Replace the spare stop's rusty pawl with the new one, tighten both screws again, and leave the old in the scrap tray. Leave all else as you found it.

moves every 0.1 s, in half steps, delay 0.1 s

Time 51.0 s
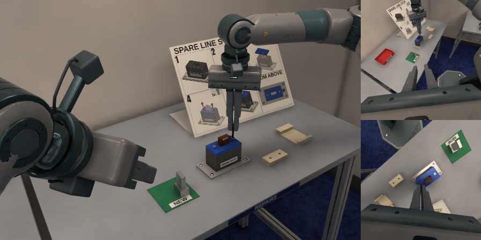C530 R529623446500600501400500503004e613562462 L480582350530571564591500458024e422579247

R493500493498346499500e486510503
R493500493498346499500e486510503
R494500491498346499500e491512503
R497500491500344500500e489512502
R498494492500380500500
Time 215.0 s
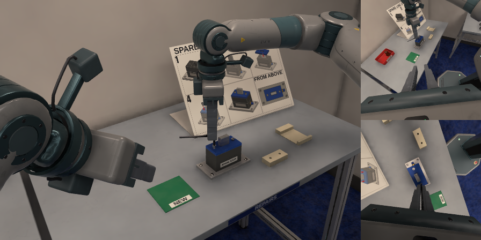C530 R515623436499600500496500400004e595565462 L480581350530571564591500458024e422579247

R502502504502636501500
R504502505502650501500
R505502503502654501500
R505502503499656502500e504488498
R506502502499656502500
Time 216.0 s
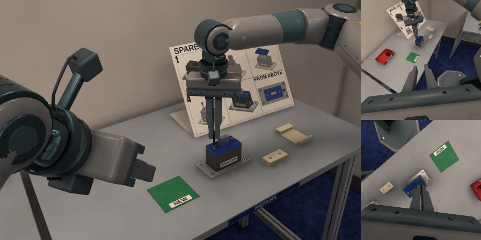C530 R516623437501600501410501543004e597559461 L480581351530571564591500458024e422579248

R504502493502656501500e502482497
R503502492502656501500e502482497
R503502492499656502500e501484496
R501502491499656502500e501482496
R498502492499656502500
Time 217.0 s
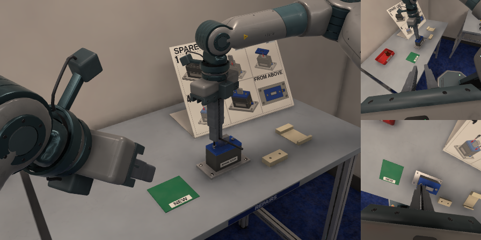C530 R516623436501600499585500552004e597551459 L480581351530571564591500458024e422579247

R494502498500656500500e493480493
R493502500500656500500
R493502503500652500500
R496494502
R499484502502536501500
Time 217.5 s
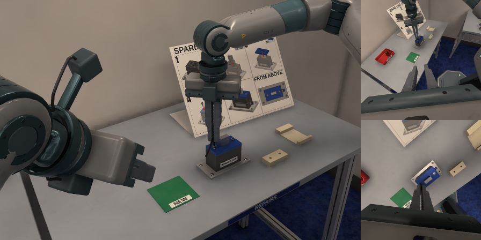C530 R515623436500600499587499451004e597548458 L480581350530571564591500458024e422579248

R503480499501458503500e501496498
R504482498501402503500e503504502
R508490496500368500500e501514506
R509496497500354500500e496522507
R510498499500350500500e500524507
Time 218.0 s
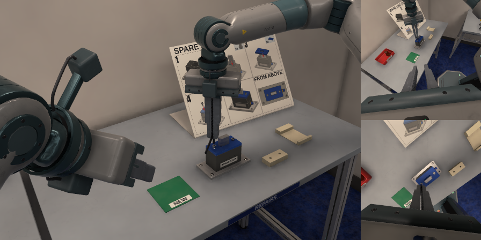C530 R515621436500600499599500490004e597549458 L480581351530571564591500458024e422579247

R509498501500350500500e500524507
R508498503500348500500e500524507
R507498504500348500500e498522506
R505498503500348500500e498522506
R504500505500348500500
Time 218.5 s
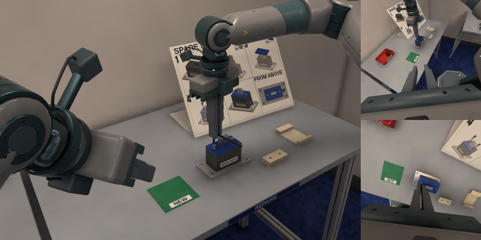C530 R516621436501600499558500581004e598553460 L480581351530571564591500458024e422579247

R502500504500348500500
R501500506500348500500e497520505
R501498506500348500500
R498498506500348500500
R498498506500348500500e493516503
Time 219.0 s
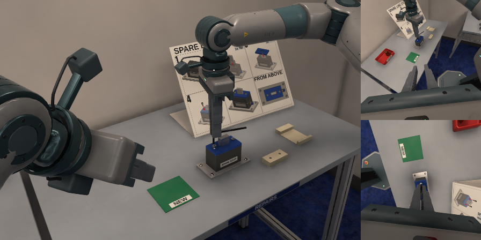C530 R516621437501600501457500590004e598557461 L480581351530571564591500458024e422579247

R495498504500348500500
R496498502500348500500
R496498499500346500500
R496498499500346500500e489516502
R495498497500348500500
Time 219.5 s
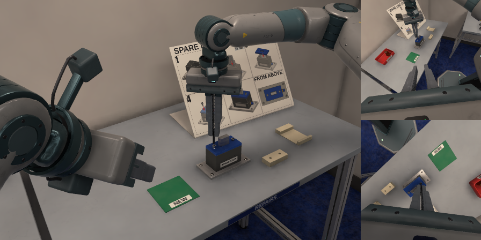C530 R515621437500600501400500506004e597561461 L480581351530571564591500458024e422579247

R493498496500348500500
R494498494500348500500e487514501
R497500493500348500500e490512501
R497500493502356501500
R500502493502368501500
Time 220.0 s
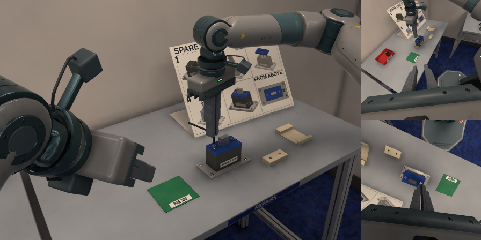C530 R515621437499600500446500416004e596563462 L480581351530571564591500458024e422579247

R499508494502402501500
R501514496
R502516497500476500500
hold
R501506498
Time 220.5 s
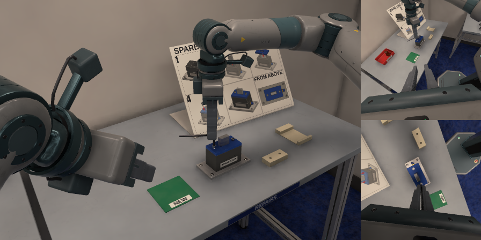C530 R515623436499600500496500400004e595566462 L480581351530571564591500458024e422579248

hold
hold
R502500501500548500500
R502502504500596500500e503490499
R504502505500636500500
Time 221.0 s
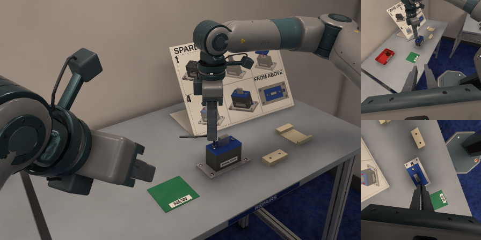C530 R515623437499600501478500402004e595566462 L480581351530571564591500458024e422579248

R504502505500650500500
R507502504500654500500e506488499
R507502504500656500500e504484498
R508502503500656500500e505476496
R507502500500656500500e505474496
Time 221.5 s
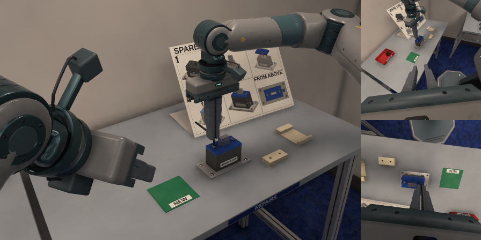C530 R515623437500600501404501471004e596562462 L480581350530571564591500458024e422579247

R508502498500656500500
R507502497502656501500
R508502496502656501500e502486497
R506502494502656501500e502484497
R504502493499656502500e505482496
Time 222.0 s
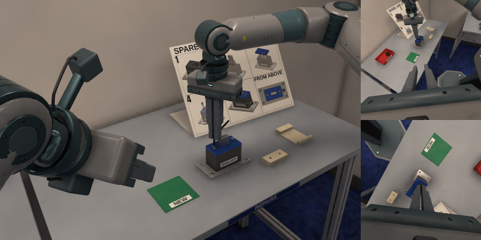C530 R516623437502600501428500570004e597558461 L480581350530571564591500458024e422579247

R503502492499656502500e501482496
R501502491499656502500
R499502490502656501500
R498502492502654501500
R496502492502654501500e496482495
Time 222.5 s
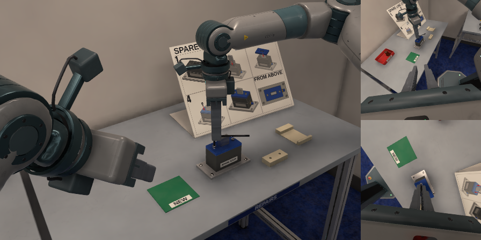C530 R516623436502600500527500596004e598554460 L480581351530571564591500458024e422579248

R496502492499656502500e494480494
R494502494499656502500e493478493
R493502496501656503500e494480494
R492502497502656501500e494480494
R491502499502656501500e493480493
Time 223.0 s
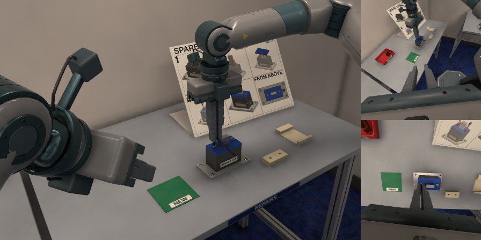C530 R516623436500600499597500523004e597550459 L480581350530571564591500458024e422579247

R493502500500656500500e493480493
R493502503500650500500
R496494502499602502500
R498484499500536500500
R501482498501460503500
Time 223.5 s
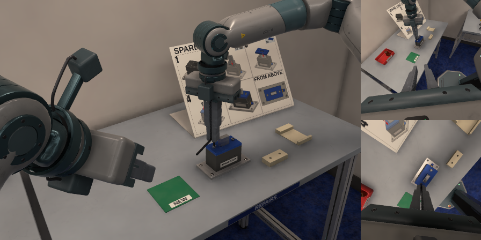C530 R515623436500600499582500442004e597547458 L480581351530571564591500458024e422579248

R505482496502404501500e501506503
R509492497500368500500e501516506
R511496498500354500500e498520506
R509498501500350500500e500524507
R508498503500348500500e500524507
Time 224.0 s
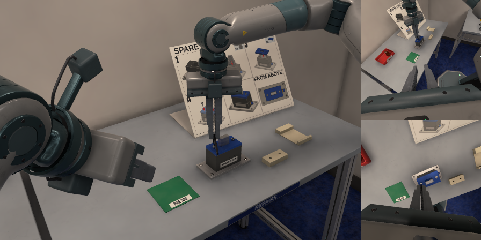C530 R516621436500600499598500521004e597549459 L480581351530571564591500458024e422579247

R508498503500348500500e500522507
R508498503500348500500e500524507
R505498503500348500500e498522506
R506498506500348500500
R503498507500348500500
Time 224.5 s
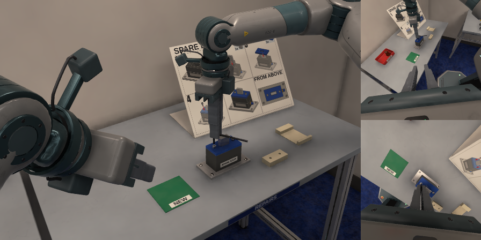C530 R516621436501600500530500595004e598553460 L480581351530571564591500458024e422579247

R502498508500354500500e496510502
R501500506500356500500
R498498506500356500500e497502501
R498498503500352500500
R495498504500350500500
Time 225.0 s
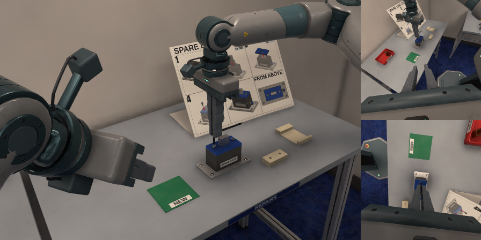C530 R516621437501600501426500568004e598556460 L480581351530571564591500458024e422579247

R494498501500348500500
R494500501500348500500e491518503
R496498499500348500500
R495498497500348500500
R495498497500348500500e489516502
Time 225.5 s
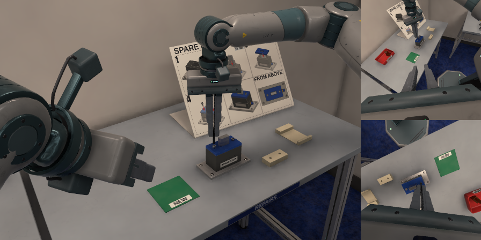C530 R515621437500600501402500479004e597559461 L480581351530571564591500458024e422578247

R496500495500348500500
R497500493500348500500
R497500493502354501500e490510501
R498502492502364501500
R499506494502394501500
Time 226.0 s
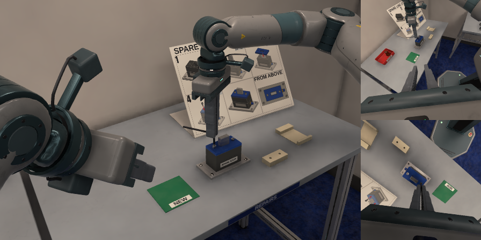C530 R515622437499600500476500403004e596562462 L480581351530571564591500458024e422579247

R501514496500434500500
R501514498
R501510498
hold
hold
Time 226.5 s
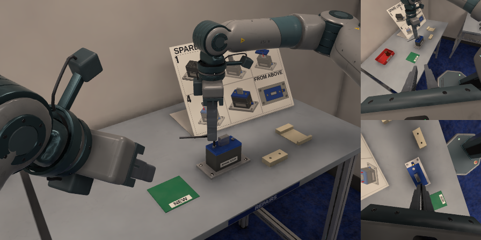C530 R515623437499600500497500400004e595564462 L480581351530571564591500458024e422579247

R502502501502548501500
R502502504502596501500
R504502505502636501500e501490498
R504502505500650500500
R505502503500654500500e504484498
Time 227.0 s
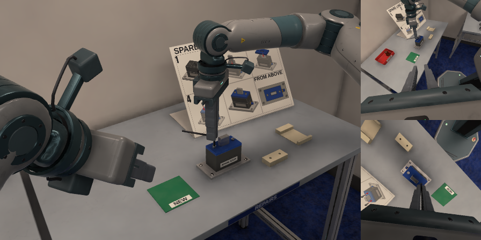C530 R515623437499600501441501419004e596563462 L480581351530571564591500458024e422579247

R505502503500656500500
R506502502502656501500
R507502500501656503500e507484497
R508502498501656503500
R508502498501656503500
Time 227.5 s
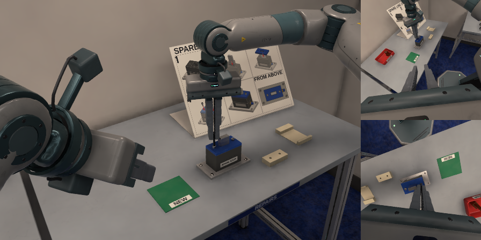C530 R516624437501600502401501513004e597559461 L480581351530571564591500458024e422579248

R508502496500656500500
R506502494500656500500e504486498
R504502493500656500500e502482497
R503502492502656501500e502482497
R501504491502654501500e499486497
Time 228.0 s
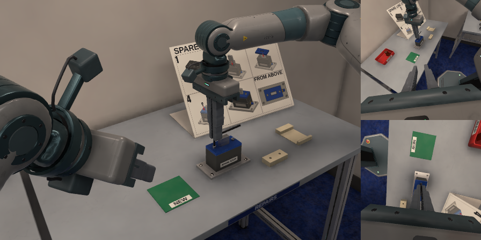C530 R516624437502600500464500593004e598556460 L480581351530571564591500458024e422579248

R501502491501654503500e501482496
R498502492501656503500
R497504493499656502500
R494504494500656500500
R493502496500656500500e492482494
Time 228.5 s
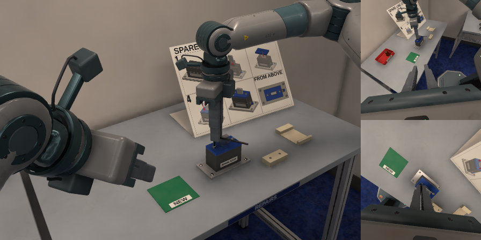C530 R516624436501600499564500576004e598553460 L480581350530571564591500458024e422579247

R493502496502656501500e493478493
R492502497502656501500e496476492
R493502500502656501500e496478492
R492502502502656501500
R493502503502652501500
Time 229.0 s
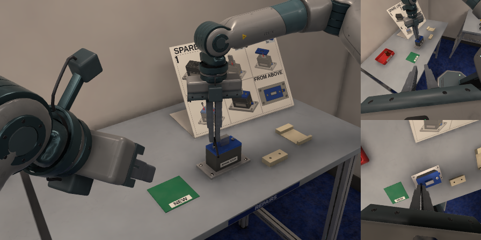C530 R516624436500600498598500480004e597548458 L480581350530571564591500458024e422579248

R496494502
R499484502502536501500
R503482499499458502500e503496499
R506482499499402502500
R509490497500368500500
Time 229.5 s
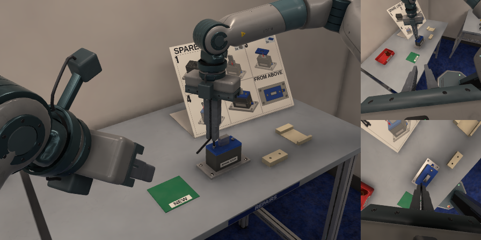C530 R515622436499600499592500461004e597546458 L480581351530571564591500458024e422579248

R509496497500354500500
R510498499500350500500e500524507
R508500503500348500500e500522507
R508498503500348500500e503520507
R507500504500348500500e500522507
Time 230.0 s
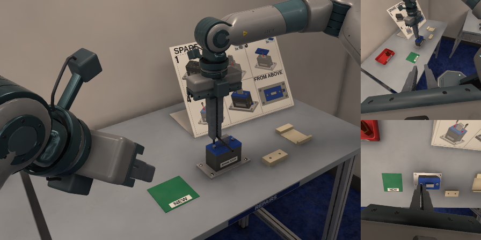C530 R516621437501600499581500559004e598551459 L480581351530571564591500458024e422579247

R507498504499348502500e501520506
R506498506500348500500
R503498507500348500500
R501498506500348500500
R499498504500348500500e495518504
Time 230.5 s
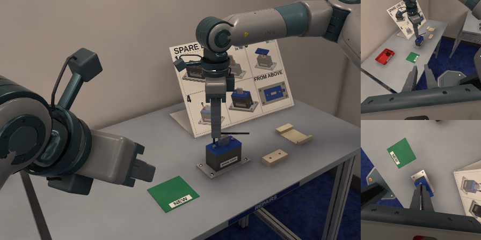C530 R516621437502600500488500599004e598555460 L480581351530571564591500458024e422579247

R498498503500348500500
R497498505500348500500
R495498504500348500500
R495498504500348500500e491518503
R494500501500348500500
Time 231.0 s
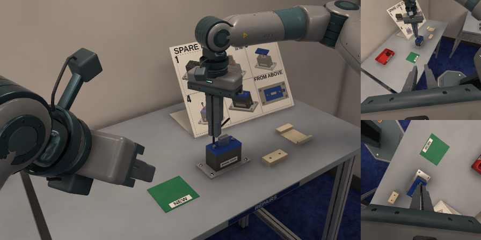C530 R515621437501600501407500538004e597559461 L480581351530571564591500458024e422579247

R494498498500348500500
R495498497500348500500e487514501
R495498497500348500500
R496498495500346500500
R496498492500348500500e492512502
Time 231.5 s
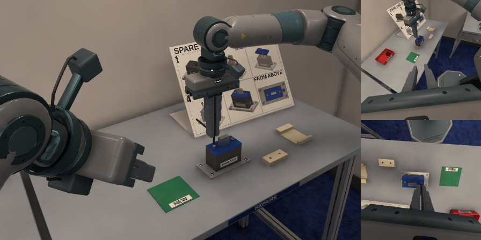C530 R515621437499600501422500437004e596562462 L480581351530571564591500458024e422579247

R498502492500356500500
R498502492502368501500
R500508493502402501500
R501516496500442500500
R502516497500476500500
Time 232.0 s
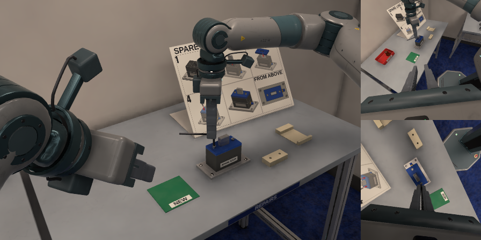C530 R515623437499600500493500400004e595565462 L480581351530571564591500458024e422579247

hold
hold
hold
R502502501500548500500
R502502504500596500500e501488498
